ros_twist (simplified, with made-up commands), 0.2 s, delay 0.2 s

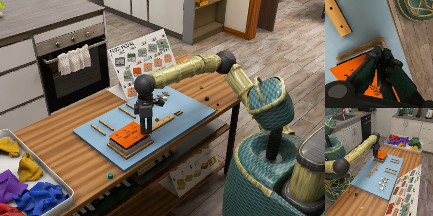R 557 190 98, 0 0 -100, -79 62 0, 5. Base. Camera -418 999 1080, 60 -56 -57, -68 -73 0

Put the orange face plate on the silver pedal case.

twist: {linear: {x: -0.001, y: 0.001, z: -0.039}, angular: {x: 0.00, y: 0.00, z: 0.00}}
gripper: {position: 0.000}
cmd_vel: {linear: {x: 0.000, y: 0.000}, angular: {z: 0.00}}
